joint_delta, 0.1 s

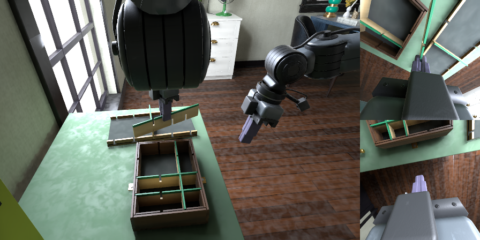R joints -8 22 -65 102 -18 -64 -6, 125 29 148, 0 26 -97, 100 0 0, 0. L joints -20 0 -2 97 5 -76 113, 295 236 123, 0 0 -100, 90 43 0, 4. Torso joints 693. Camera -300 254 518, 82 -9 -57, -11 -99 0

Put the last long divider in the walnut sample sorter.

R500500499500501500500500 L480511503514455505461496
